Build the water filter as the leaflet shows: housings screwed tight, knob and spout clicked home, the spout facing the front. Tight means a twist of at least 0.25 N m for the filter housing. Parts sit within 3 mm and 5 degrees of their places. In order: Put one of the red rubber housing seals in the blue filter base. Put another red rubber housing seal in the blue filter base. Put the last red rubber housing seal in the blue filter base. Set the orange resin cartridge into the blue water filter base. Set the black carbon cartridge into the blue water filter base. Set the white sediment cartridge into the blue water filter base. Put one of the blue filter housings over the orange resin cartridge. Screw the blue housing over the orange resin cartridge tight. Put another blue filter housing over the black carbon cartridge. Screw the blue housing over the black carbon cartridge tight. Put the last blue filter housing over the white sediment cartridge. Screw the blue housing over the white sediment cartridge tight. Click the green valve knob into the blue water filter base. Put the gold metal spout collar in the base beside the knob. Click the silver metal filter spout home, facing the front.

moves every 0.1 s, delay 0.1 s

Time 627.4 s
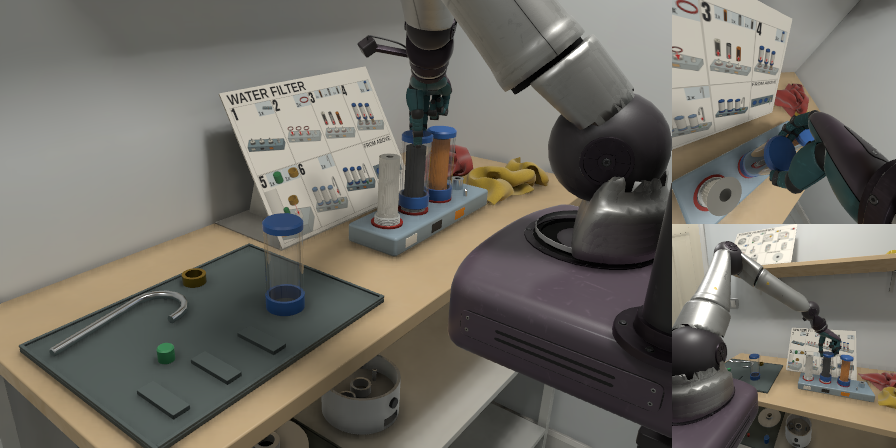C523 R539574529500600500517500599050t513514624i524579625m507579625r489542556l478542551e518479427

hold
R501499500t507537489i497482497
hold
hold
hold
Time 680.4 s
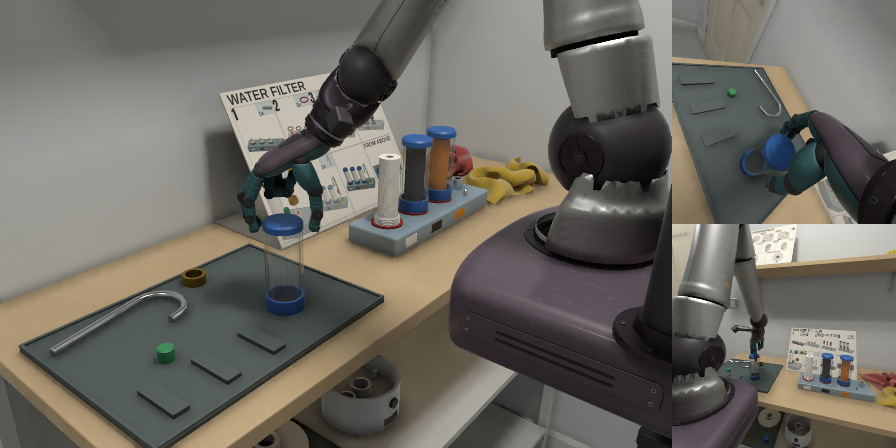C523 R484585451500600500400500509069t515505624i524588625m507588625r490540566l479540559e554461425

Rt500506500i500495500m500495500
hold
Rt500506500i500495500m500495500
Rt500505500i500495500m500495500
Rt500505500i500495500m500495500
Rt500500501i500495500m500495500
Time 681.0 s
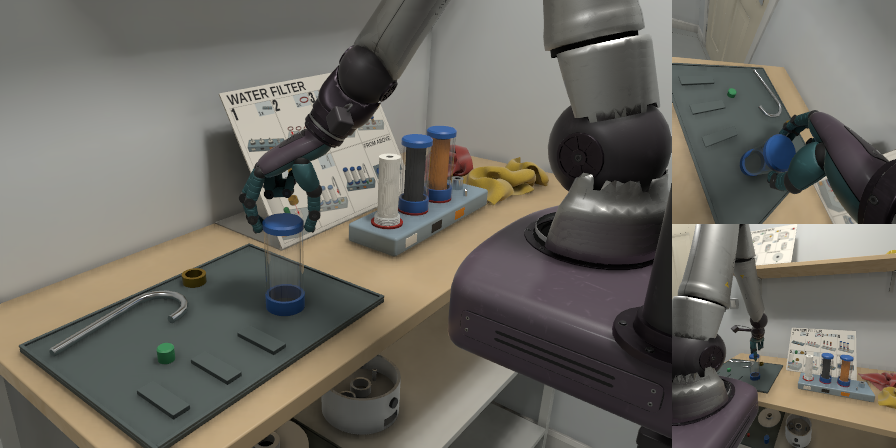C523 R484585451500600500400500509056t515512624i524582625m507582625r490540566l479540559e554461425

Rt501512499i499495500m500495499r500500499
Rt502527495i499489498m499490497r500500497l500500498
R502498500t503539490i498484497m499485495
R503490502500499501500t503536490m499484495r500500497l501500497
R506479507t503537490i498480497m500481495r500500497
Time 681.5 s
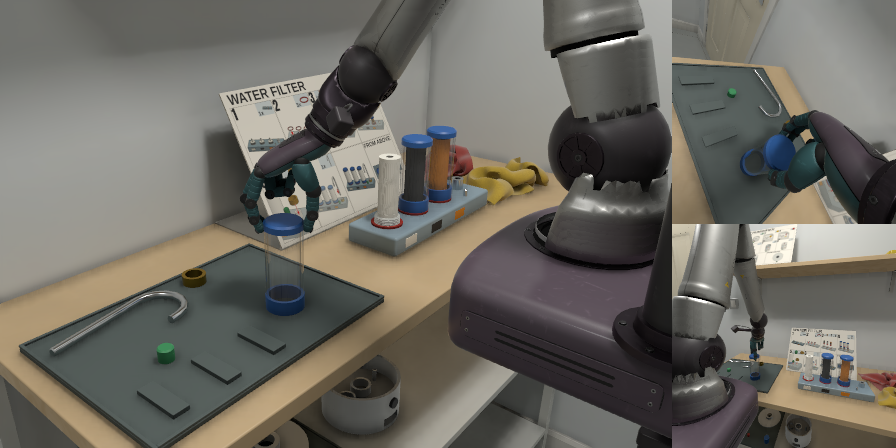C523 R484585451500600500400500509051t515515624i524580625m506580625r490540563l479540557e554461425

R513469517500498501500t503536490r500500497l501501498
R521462528500497500500r500500497l500500498
R529459539500497499500
R534457546499496499500m500482495r500501497l500500498
R536457550499496499500
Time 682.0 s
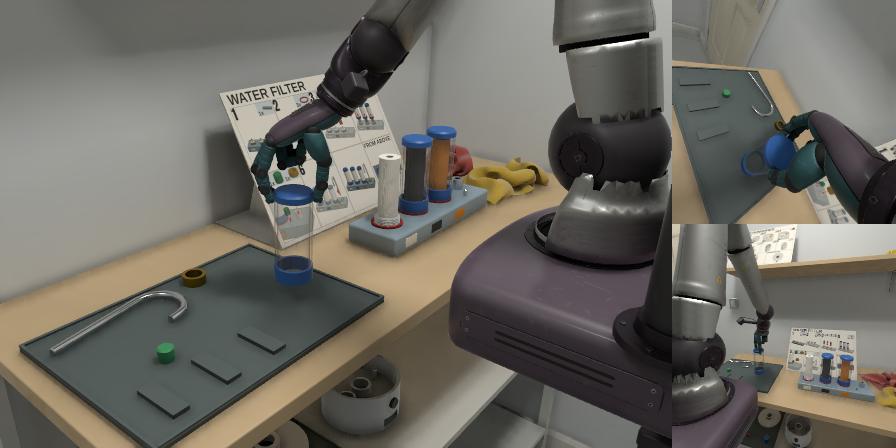C523 R488574458499600500400499506050t515514624i524580625m506579625r490540559l479540554e560458418

R537457551500495500500
R537457551500496500500r499501499l500501498
R538457551500495500500
R538458551
R538459552500495499500r500502499l500501499
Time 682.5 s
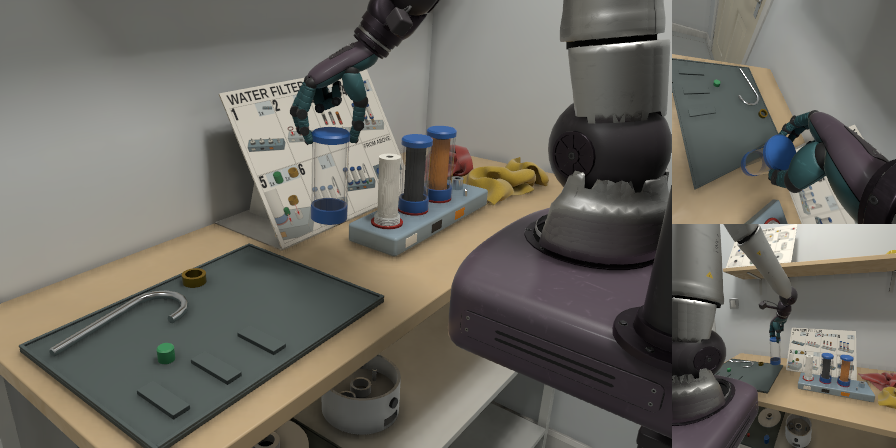C523 R501558477499600500400499500050t515515624i524580625m506579625r490541557l478541551e564457417

R538461553500495499500
R539465554500495500500
R540473555500496500500
R540481554500496500500
R535492547500496500500
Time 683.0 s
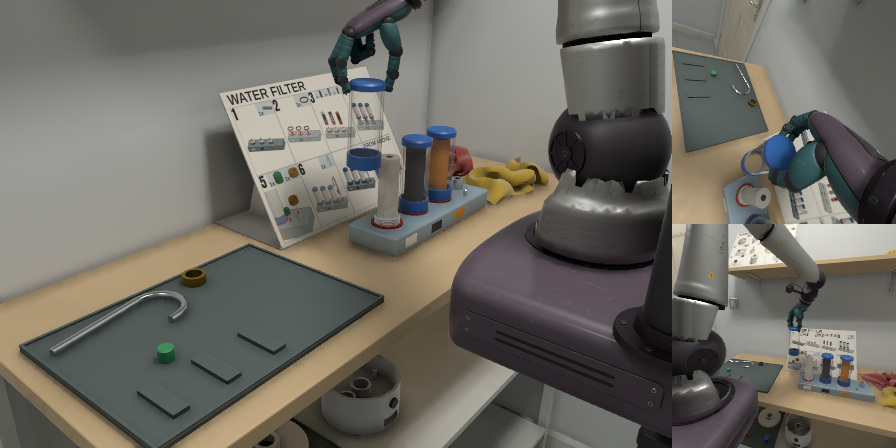C523 R515543498500600500400500494050t515515624i524580625m506579625r490543556l478542550e563459425

R528500538
R518503524
hold
hold
hold
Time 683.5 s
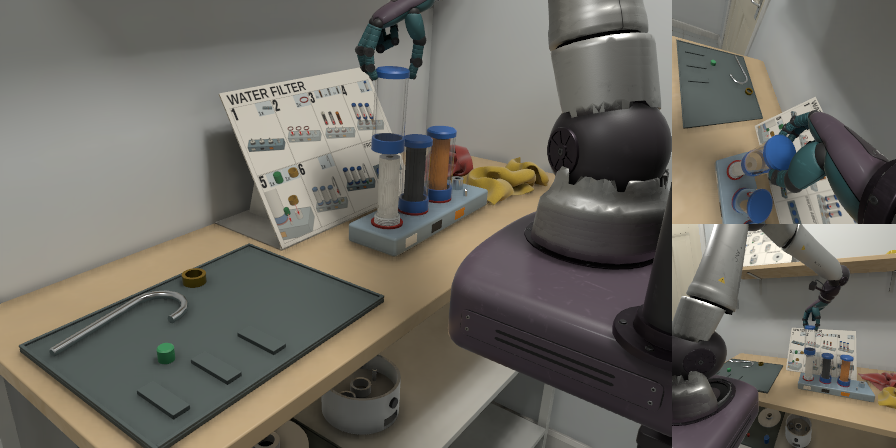C523 R525542513500600500400500490050t515515624i524580625m506579625r490543556l478542550e562463436

hold
hold
hold
R500499498
hold
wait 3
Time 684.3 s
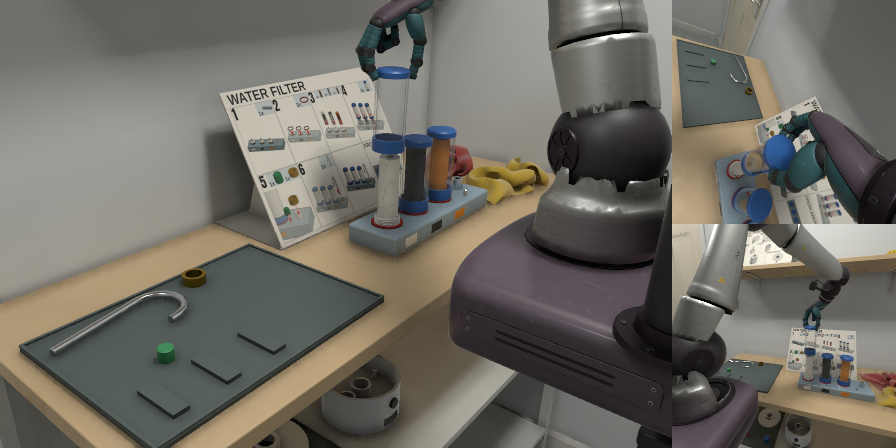C523 R525542513500600500400500490050t515515624i524580625m506579625r490543556l478542550e562463436

R502510498500496500500
R503521497500491500500
R504533497500485500500
R503540498500481500500
R502545499500479500500
R501547499500478500500
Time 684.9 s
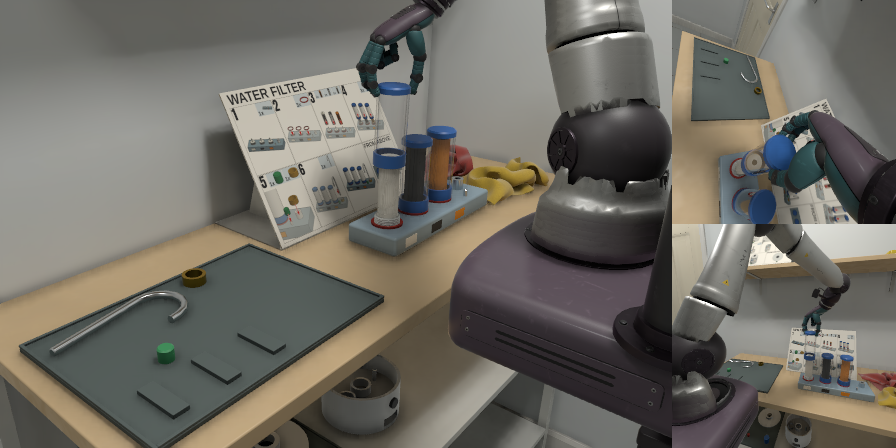C523 R526550512500600500402500478050t515515624i524580625m506579625r490543556l478542550e562465441

R500547499500478500500
R500546499500479500500e490523532
R500541499500483500500
R500533499
R499521499500501500500
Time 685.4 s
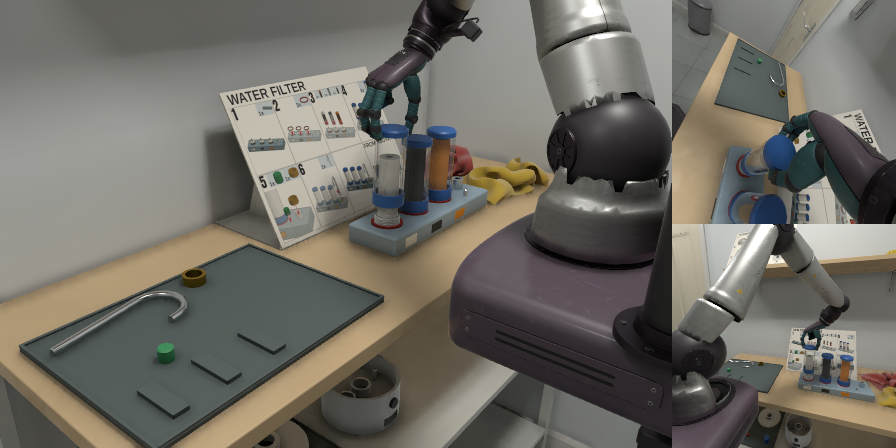C523 R526569512500600500413500452050t515515624i524580625m506579625r490543556l478542550e559473454

R499511499500513500500
R498503499500531500500
R500501499500548500500
R500501499500560500500
R500501499500566500500
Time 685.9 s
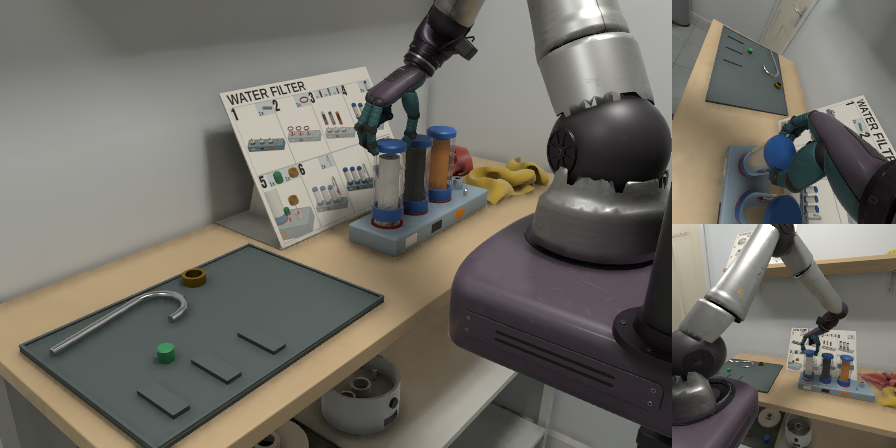C523 R525574512500600500404500471050t514515624i524580626m506579625r490543556l478542550e559472453

R500501499501568500500
R500501499501569500500i497481496m501483496
R500501498501568500500
R500501498500566501500
R501501498501558501500
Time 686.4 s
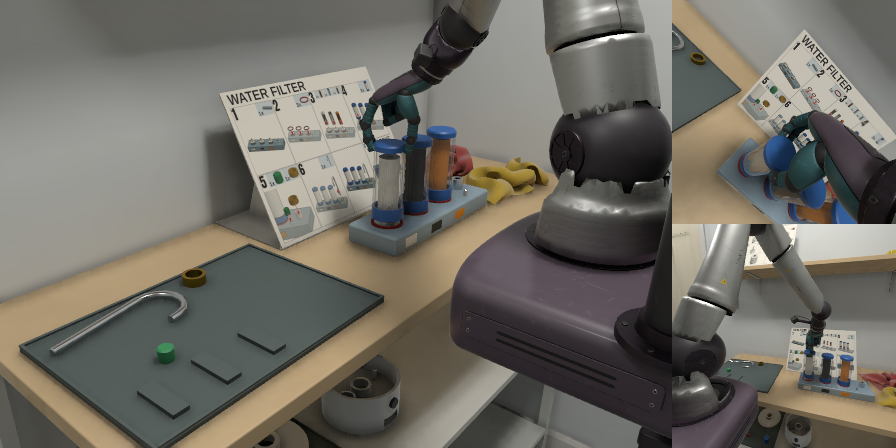C523 R525574512501600499417501555050t513514624i524578625m507579625r490543556l478542550e559463436

R501501499501549501500
R500501499501542500500t507538490
R500502499500539500500e442510472
R499502499500538500500
R499502499501539500500e423527466
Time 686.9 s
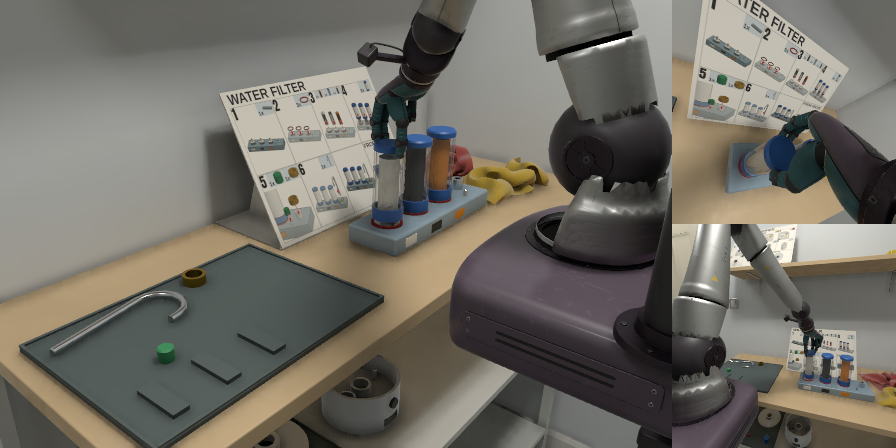C523 R525574512500600499469501595050t513514624i524579625m507579625r490543556l478542550e547462424

R499501499501539499500
R499501499501532499500
hold
hold
R500501500500504500500
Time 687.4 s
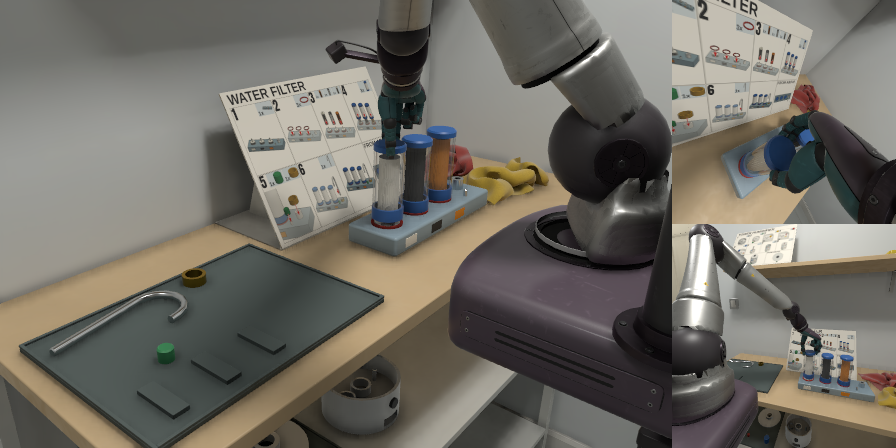C523 R525574512500600500514500599050t513514624i524579625m507579625r490543556l478542550e520473411

Rt508538489
hold
hold
R501499500
hold
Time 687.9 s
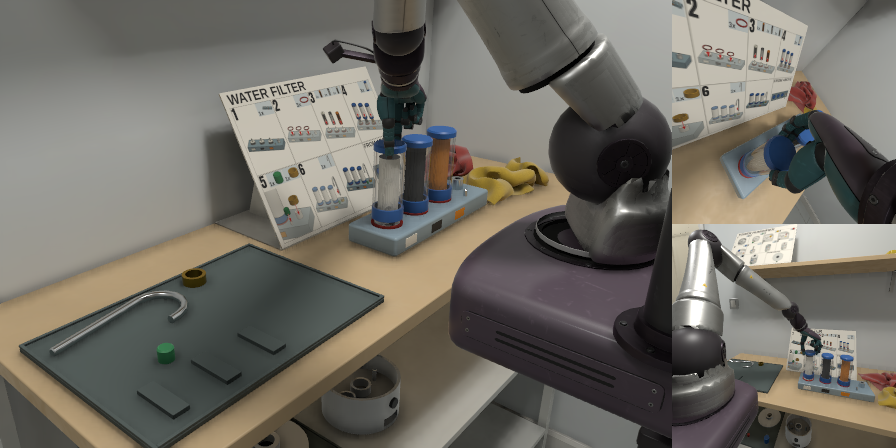C523 R525574512500600500517500598050t513514624i524579625m507579625r490543556l478542550e518475410

hold
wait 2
R501499500
hold
Rt507538489
hold
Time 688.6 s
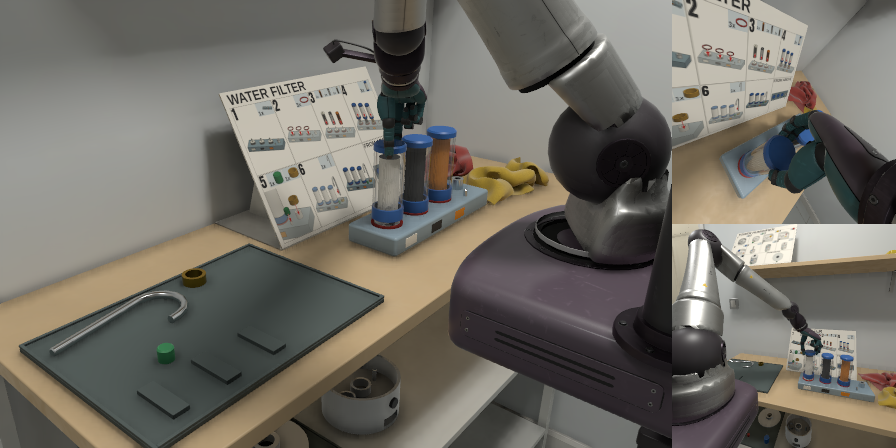C523 R525574512500600499517500598050t515514624i524579625m507579625r490543556l478542550e518475410

R500500500t504524496i498488499m500490498
R499501500500499500500t500504500i500498500m500498500
R499502500500495500500t499498500i500502500m500502500
R499502500500485500500t500497500i500504500m500504500
R500502499500475501500t500492500i500508500m501508500r500499501l500499501
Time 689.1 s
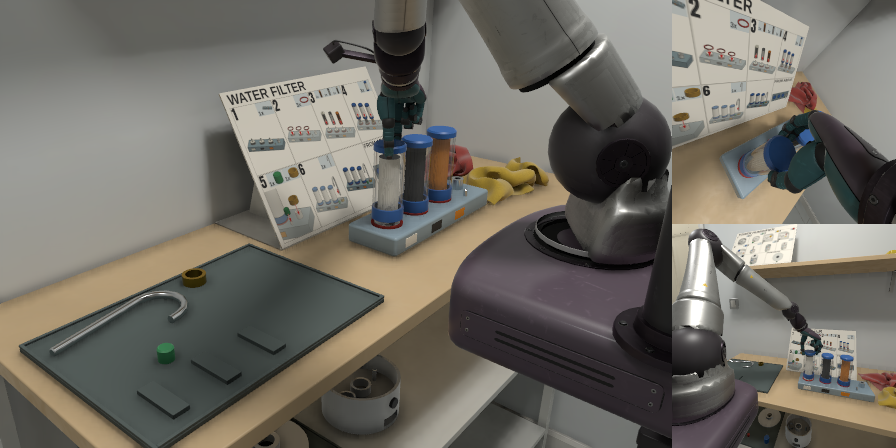C523 R525574512500600500515500599054t514512624i524581625m506581626r490543556l478542550e519474411

R501501500500469501500t500491500i500508500m500510500r500500503l501497503e571465531
R502498500501466501500t500495500i500504500m500504500r500499504l500499504e575470532
R501497500501466501500t501499500r500497504l500499503
R501496500501466500500t501501500r500498505l501499505e562485527
R501496500501466500500t500501500r500500504l501499504e552491524
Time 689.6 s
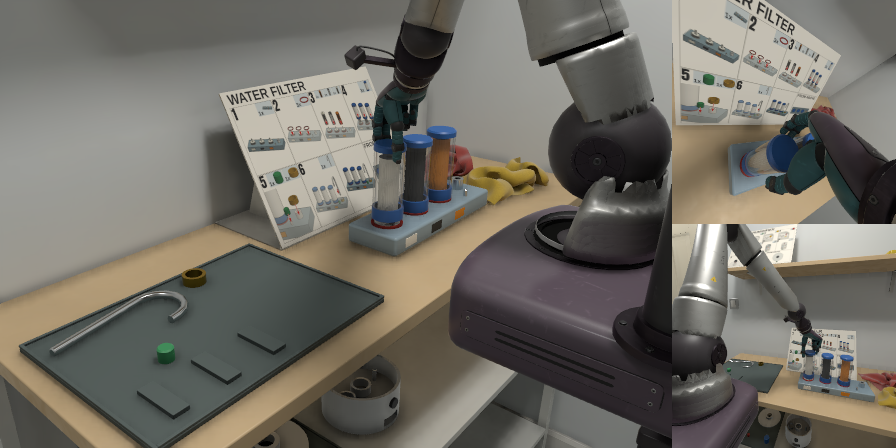C523 R525575512500600499474501597069t515504624i524589626m506589626r490540561l478540555e542464422

R501496500501465500500t500501500r500501503l501500504e541496522
R500497500501456501500r500500502e535501526
R500498500500446501500
R501498500500437502500r500499501
R501499501500431502500
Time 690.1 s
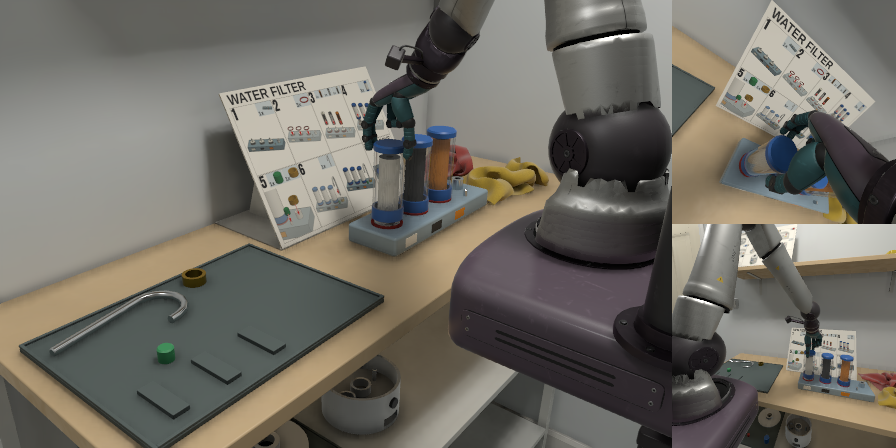C523 R525575512501600499427501568068t515505624i524588626m506588626r490540565l479539559e559462432

R502499500500429501500
R502500499500428501500
R503501498499428500500
R503501498499431500500
R504501499499448500500
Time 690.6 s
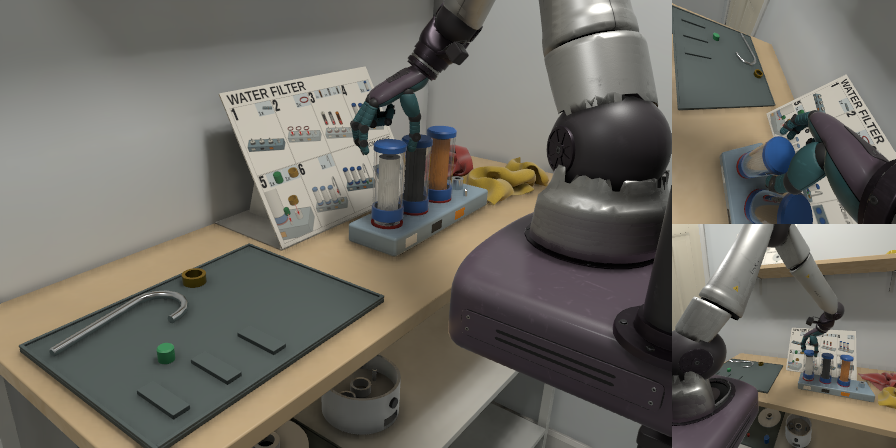C523 R524574512500600501402500481068t515505624i524588626m506588626r490540566l479539559e562469449

R503501499499468500500
hold
hold
hold
hold
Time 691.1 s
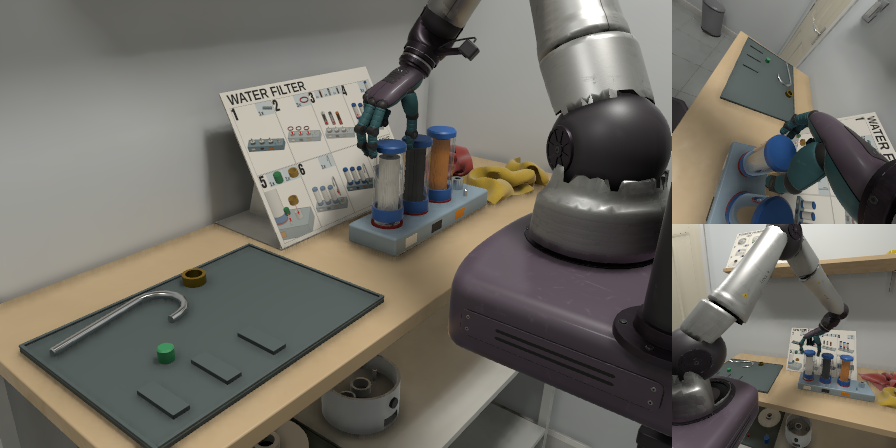C523 R525574512499600500415500447068t515505624i524588626m506588626r490540566l479539559e562475458

R501500499500501499500t500505500i500496500m500495500
R501499499500502499500
Rt500505500i500496500m500495500
R500499499500502500500t500504500i500495500m500495500
R500500499500502500500t500504500m500495500
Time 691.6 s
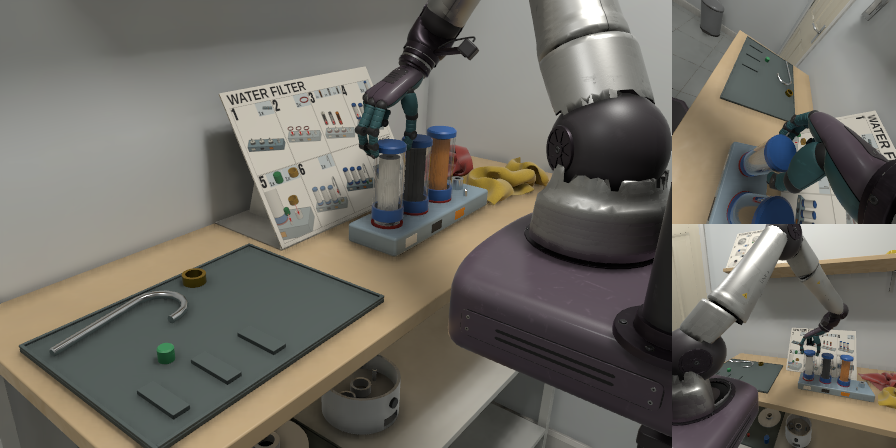C523 R525574512500600500415500448058t515510624i524584626m506583626r490540566l479539559e561475458

R500500499500503500500t500504500i500495500m500494500
Rt500499500i500495500m500500499
R501499499500506500500t500506500i499497500m500496499
R501499499500522500500t501521497i499492499m500490497r500501498l500500498
R501499499500542500500t503534492i498485497m499484495r500500497e502482473
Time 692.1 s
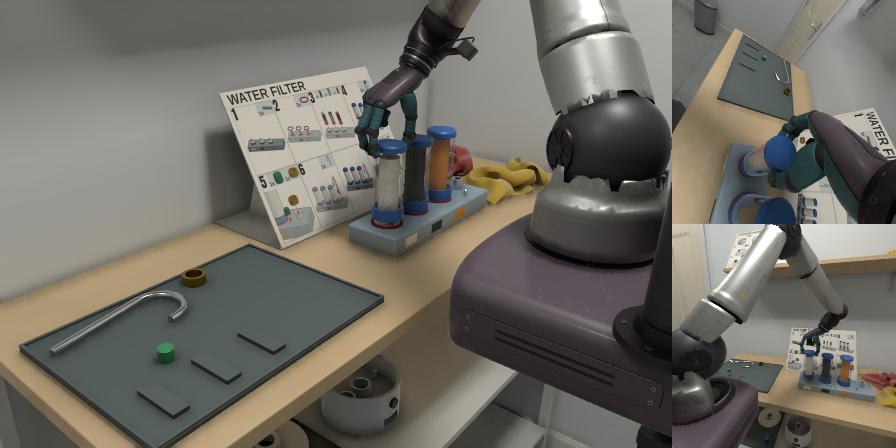C523 R525574512500600500412500452053t515512625i524580626m506579625r490540566l479539559e561475457

R501499499500558500500t503536491i498483497m499483495r500500497l501500497
R500499499501567501500t504537490i498481496m499481495r500500497
R500498499501569501500m500481495r500500497l501501498
R500498499501570501500i498482497r500500497l500500498
R501498498500569500500m500483495r500500497l500500498
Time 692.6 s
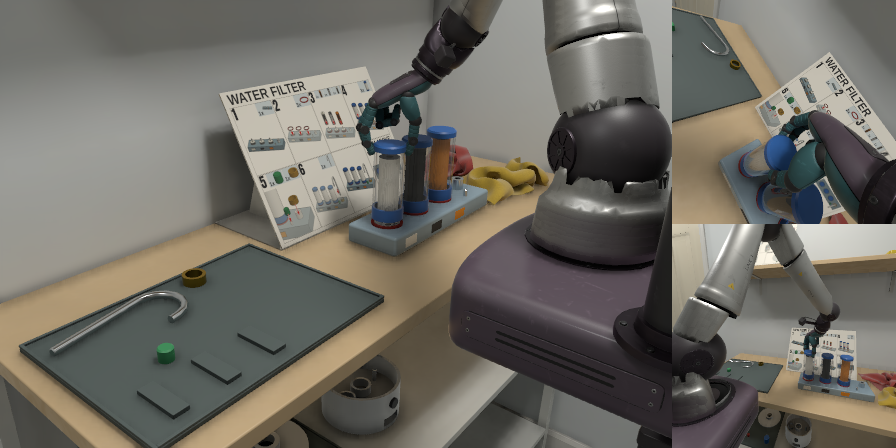C523 R525575513500600500404500527049t515514625i524578625m506577625r490540561l479540555e562467444

R501498498500568500500
R501499498501559500500r500501498l500501498
R500499498501548500500
R500499499502539500500
R499499499501535500500m500482495r499501498l500501498e450505474
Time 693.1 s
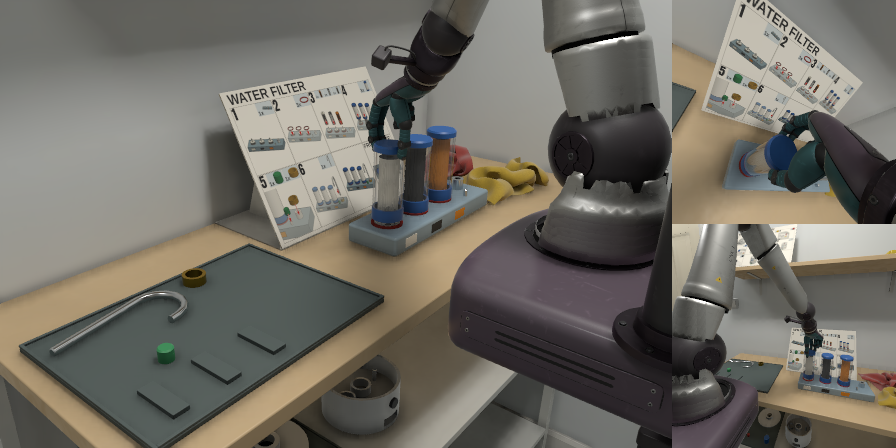C523 R525575512500600499453501588049t515515624i524578625m506578625r490541558l479540553e556462429

R499499499501534500500
R499499499501535500500e430519468
R499499499500536499500r500502499e423528465
R499499500500535499500
R499498500501527498500
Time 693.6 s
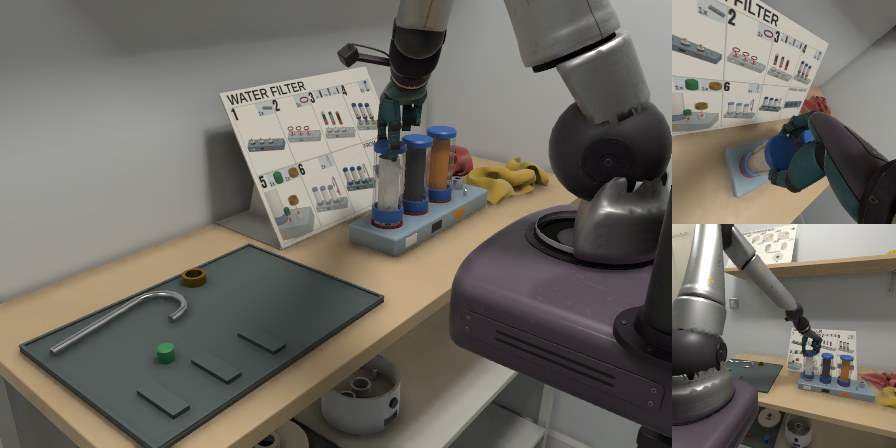C523 R525575512499600499498501600049t515515624i524578625m506578625r490543556l478541551e535466419

hold
hold
hold
hold
R500498500500500500500
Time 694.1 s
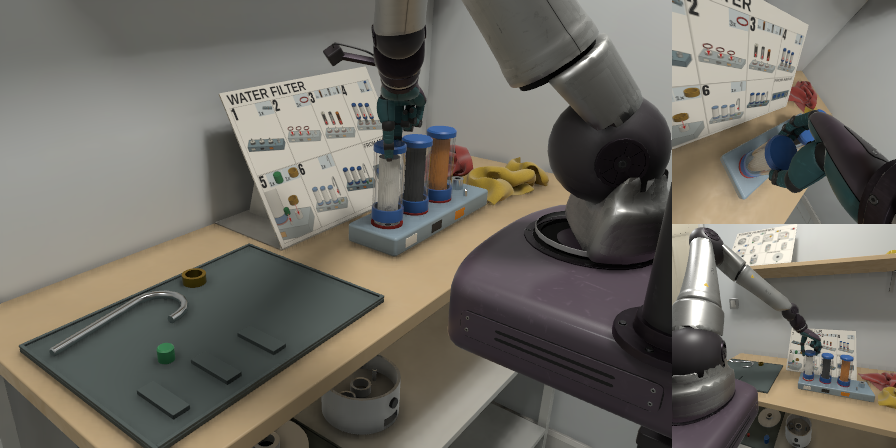C523 R525575512500600500517500598049t514515624i524578625m506578625r490543555l478541551e520474411

Rt504530493i498485497m500485496
R500498500500499500500t502512499i499494500m500494499
R500498500500497500500t500499500i500501500m500501500
R500499500500489500500t500497500i500503500m500503500
R500500499500479500500t500496500i500504500m500504500
R501500499500471500500t501490499i500511499m501510499r500499502l501498502e560470526
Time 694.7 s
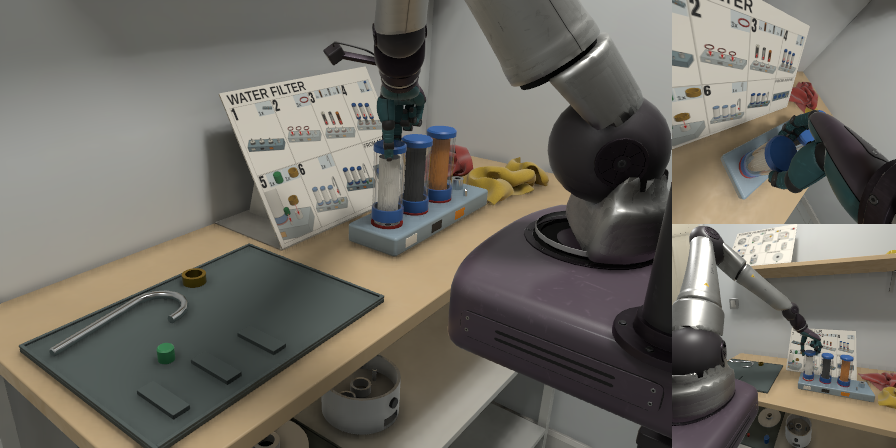C523 R525575512500600500515500599054t513512624i524581626m505581626r490543555l478541551e521473412

R502499500500467500500t501493500i500506500m501510500r500498506l500498505
R502498500500467500500t501497500i499503500m501504500r500498504l500499504e569478530
R501497500501467500500m500499500r500497504l500500503e565483528
R501496500501468500500r500498504e556490524
R501497500501468501500t500501500l500500502e545494521
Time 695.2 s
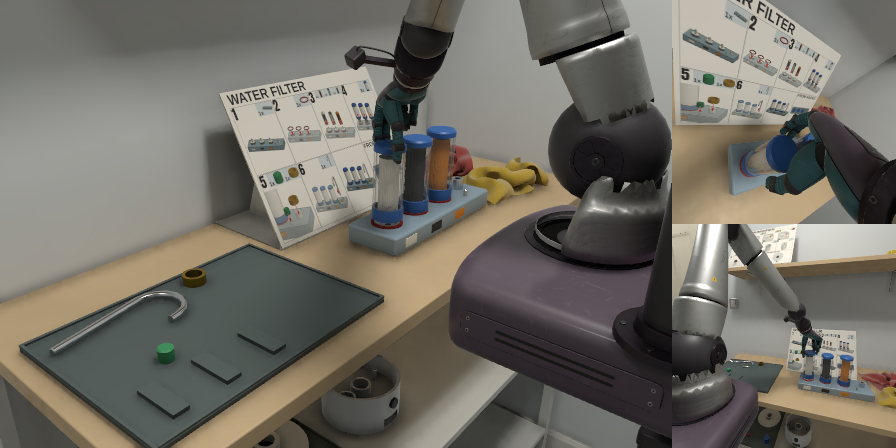C523 R525576512500600499475501597069t515505624i524588626m507589626r490540561l478540555e545463424

R501497500501464501500
R501498500501454501500r500501502l500500502
R500498500501443501500
R501498500500435501500l501500502
R501499500500431501500
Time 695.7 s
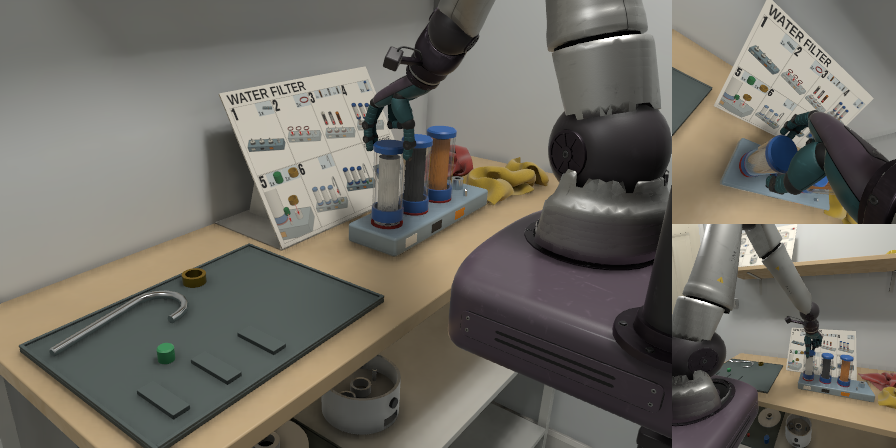C523 R525575512501600500429501571068t515505624i523588626m506588625r490540565l478539558e560462433

R502500500500429501500r500500501e505523548
R502500499499428501500
R503501498499428500500
R503501498499434500500
R504501498499454499500
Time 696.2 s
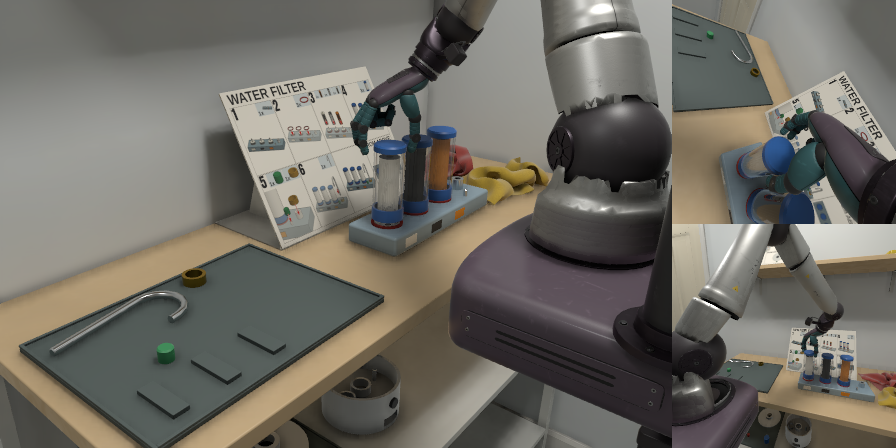C523 R524574513500600501401500485068t515505624i523588626m506588625r490540566l479539559e563470450

R503501499499474499500
hold
R501500498
hold
hold
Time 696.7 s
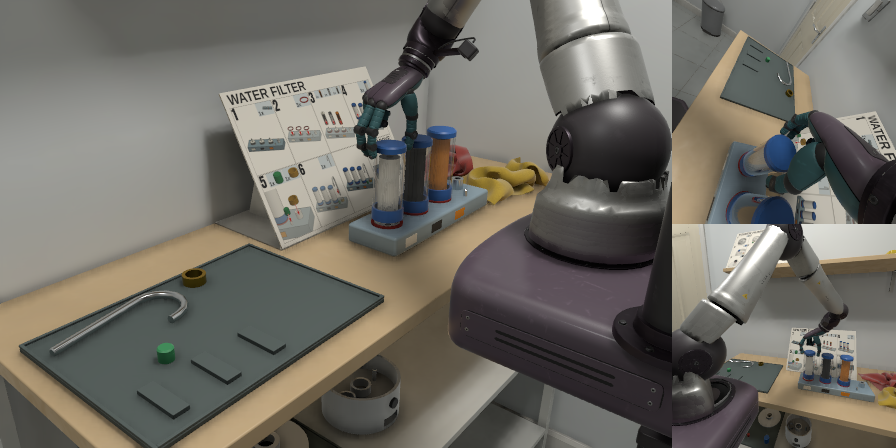C523 R525575512500600500415500447068t515505624i523588626m506588625r490540566l479539559e562476458

hold
R501500499500501500500t500503500i500498500m500498500
Rt500505500i500496500m500495500
R500499499500502500500t500505500i500496500m500495500
R500499499500502500500t500505500i500496500m500495500
R500499499500502500500t500505500i500495500m500495500
R501500499500502500500t500504500i500495500m500495500
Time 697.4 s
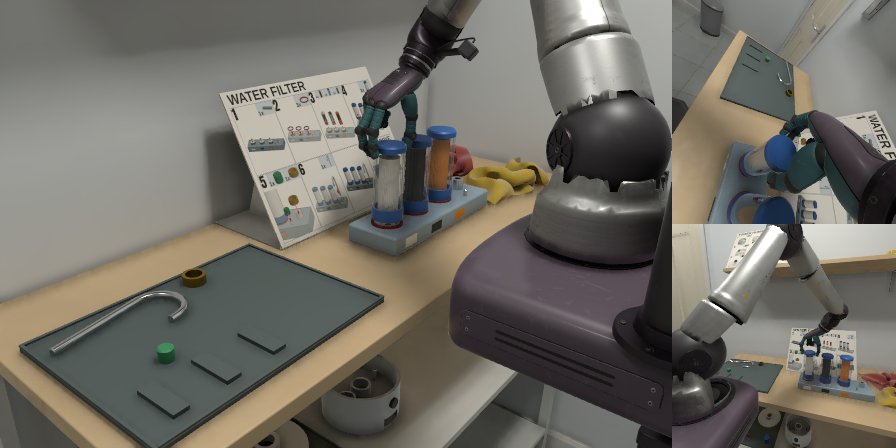C523 R525575512500600500415500448058t515511624i523584626m506583625r490540566l479539559e562476458

R501499499500503500500t500499500i500495500m500495500
R501499499500506500500t501506500i500498500m500497500
R501499499500523500500t502520497i499492499m500491498r500500498l500500498
R501500499500542500500t503533493i499485498m500485496r500500497
R500499499500558500500t503536491i499483497m499483495r500500497l501500497
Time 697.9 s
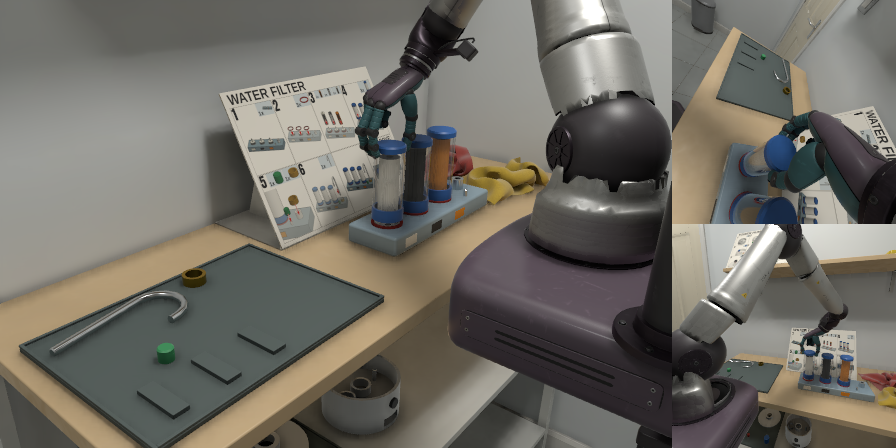C523 R525575512500600500411500455052t515513624i524580626m506579626r490540566l479540559e562475457

R500499499500566500500t503537490i498480496m499481494r500500497
R500499499501569501500t504537490r500500497l501500498
R500499499501570501500r500500497l500500498
R501498499501569500500i499482497m500483495r500500497l500500498
R501498498501567500500
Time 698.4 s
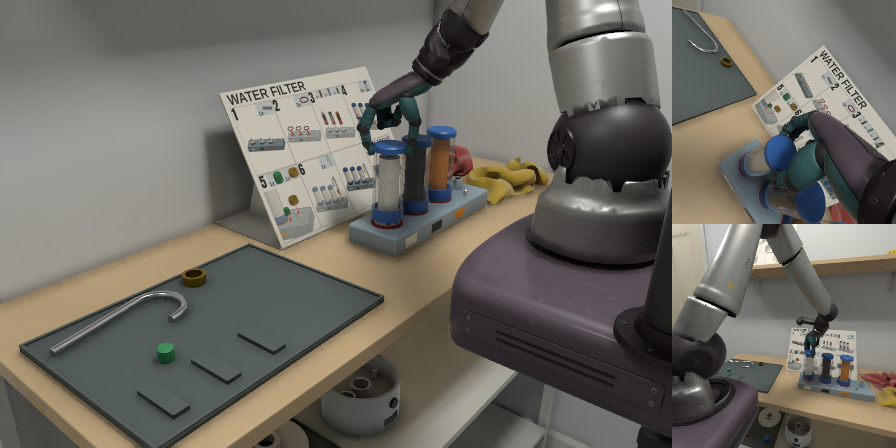C523 R525575512500600499406500535049t514514624i523578625m506577625r490540561l479540555e563465442

R501499498501558500500t504538489r500501497l500501498
R500499498501548500500
R500499499501539500500
R499499499501535500500m499481495r499501499l500501498
R499499499501534500500e441510471
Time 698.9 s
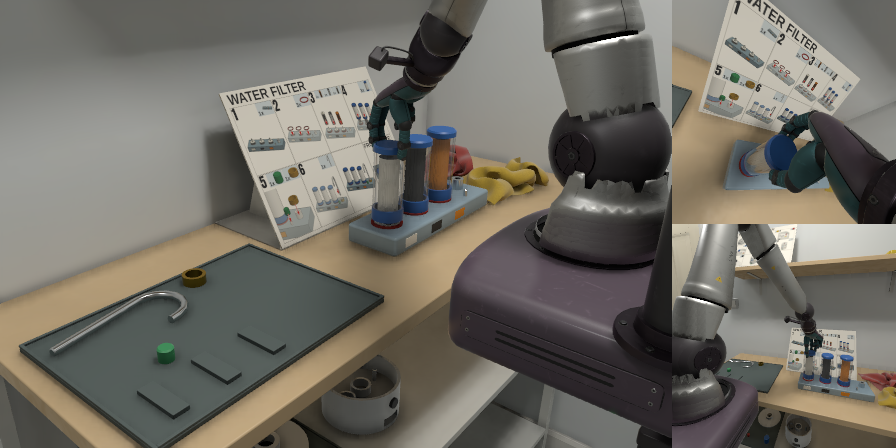C523 R525575512500600499456501590049t514515624i525579625m506578625r491541557l479541552e554462428

R499499499501534500500
R499499500501535500500t505537489i497481496r500502499e428525467
R499499500501535499500
R499498500501529499500
hold
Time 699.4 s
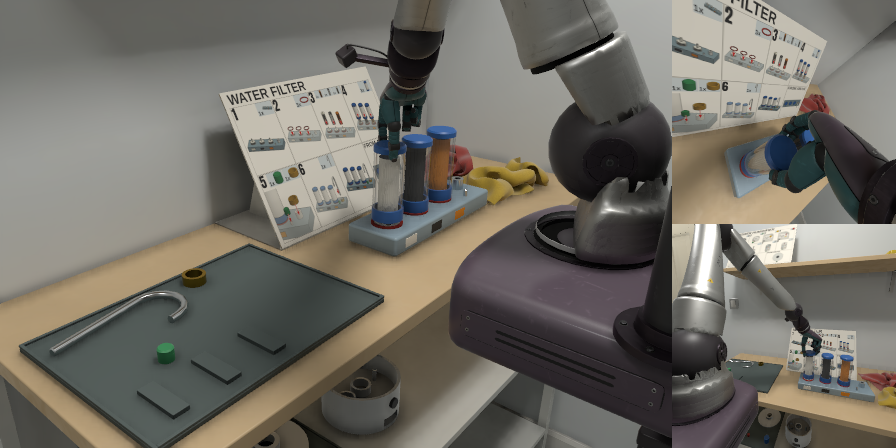C523 R525575512499600499501501600049t514515624i523579625m506578625r490543556l478541551e530468417

R500498500500509499500
hold
hold
hold
Rt506535491i499482497m500482495
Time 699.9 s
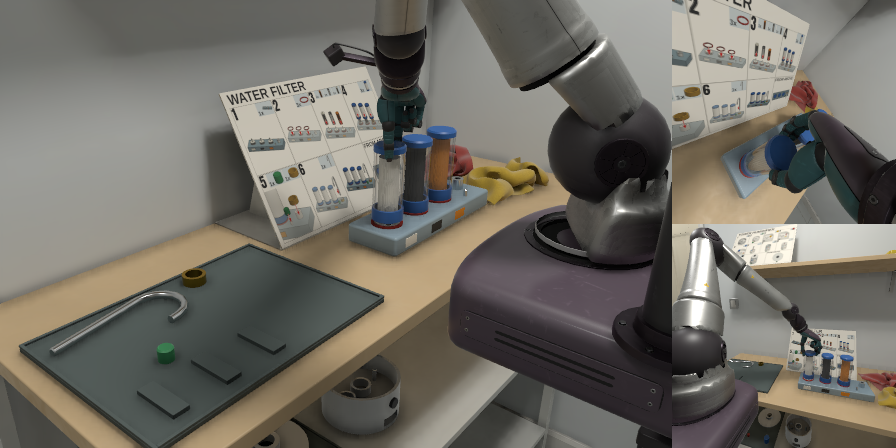C523 R525575512500600499517501599049t514515624i523579625m505578626r490543556l478541551e520474412

Rt503517497i499491499m500491498
R500499500501497500500t500499500i500501500m500500501
R500499500501489500500t500498500i500502500m500502500
R500500499500479500500t500497500i500504500m500504500
R501500499500471500500t500490500i500511500m500511499r500499502l500499501e562469528
R501499500500468500500t501492500m501511499r500499504l500499503
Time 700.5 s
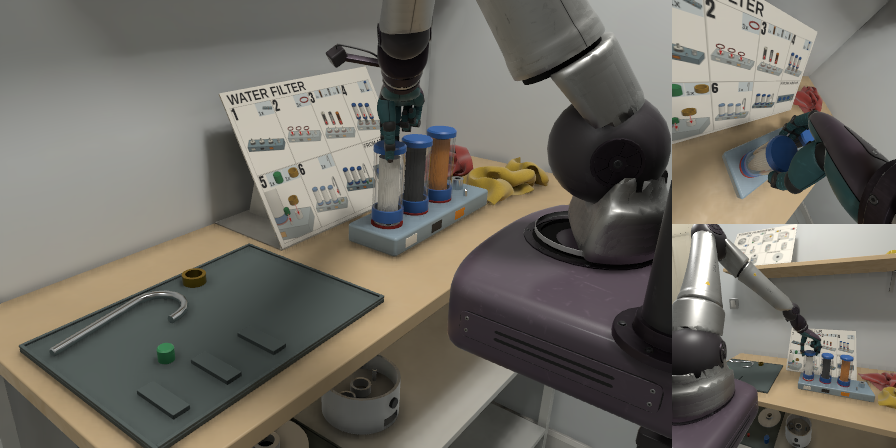C523 R525576512500600499505501600057t514511624i523583626m505582626r490543556l478541551e525471414

R502498500501467501500t501496500i500503500m501505499r500497505l501498506e571477531
R501497500501468501500t501501500m501499500r500499506l500500504
R501496500501468501500l500500502e558489525
R501496500501469500500r500501503l500500502e546494521
R501497500501465500500r500500502e538498521
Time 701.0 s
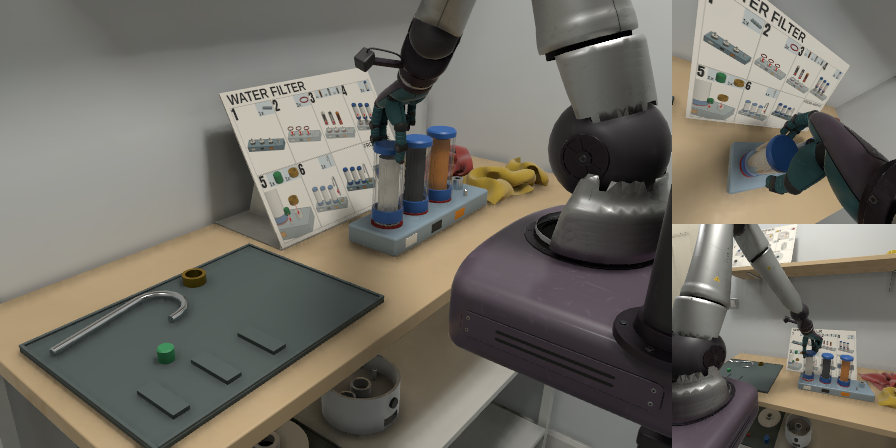C523 R525576512500600499463501593068t515505624i523588626m506588625r490541564l478540556e550462426

R500498500500456501500
R500498500500445501500r500499501l500500502
R501498500500436501500
R501499500500431501500r500500501
R502499500500429501500l501499501
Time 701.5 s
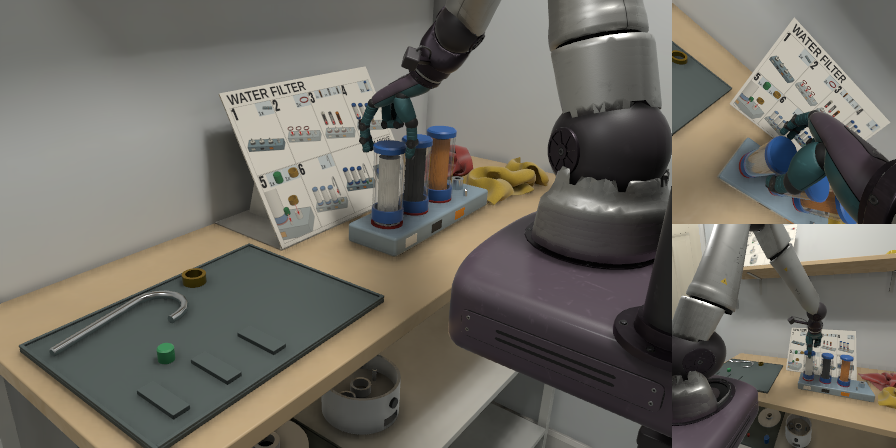C523 R525575512501600500414501551068t515505624i523588626m506588625r490540566l478540559e562463436

R502500499500428501500
R503501499499428501500e498531549
R504501498499433500500
R504501498499452500500
R503501498499472499500
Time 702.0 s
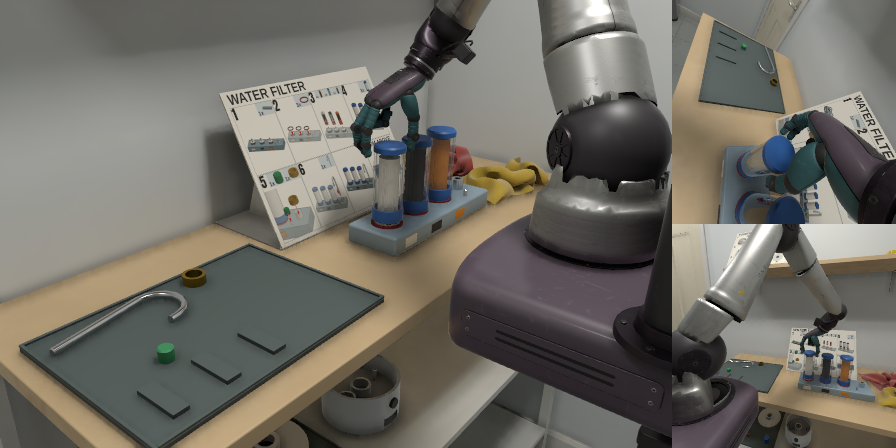C523 R524575513499600501408500461068t515505624i523588626m506588625r490540566l479539560e564472454

hold
hold
hold
hold
R501499499500501500500t500505500i500496500m500495500
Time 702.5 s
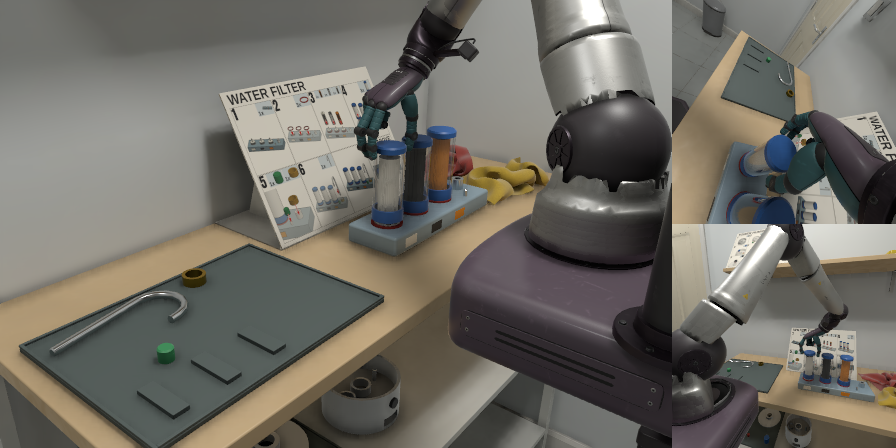C523 R525575512500600500415500447068t515505624i523588626m506588625r490540566l479539560e563476458

hold
R500499499500502500500t500505500i500496500m500495500
R500500499500502500500t500505500i500496500m500495500
R500500499500502500500i500496500m500495500
R501500499500502500500t500499500i500495500m500495500
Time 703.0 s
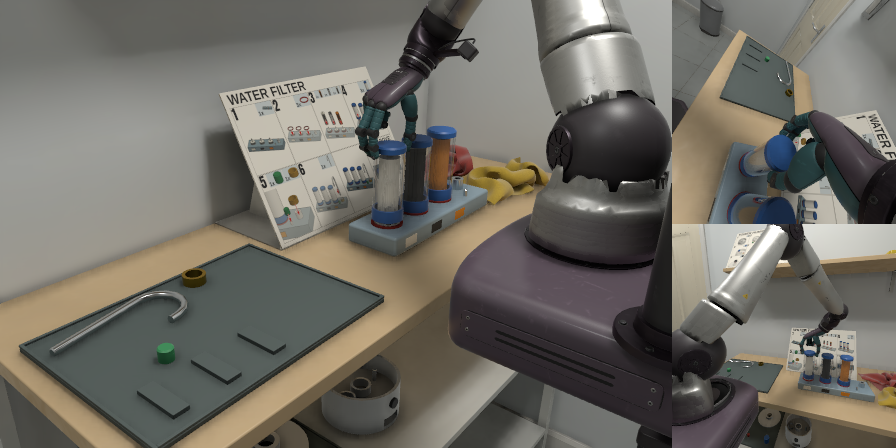C523 R525575512500600500414500448055t515511624i523582626m506581626r490540566l479539560e563476458

R501499499500503500500i500495500m500500499
R501499499500506500500t500501500i501500500m500499500
R501499500500523500500t501514499i500495499m500493498r500500499l500501498
R501500499500542500500t502528495i499488498m500486497r500500497l500500497
R501499499500558500500t503537491i498482497m499481495l501500497
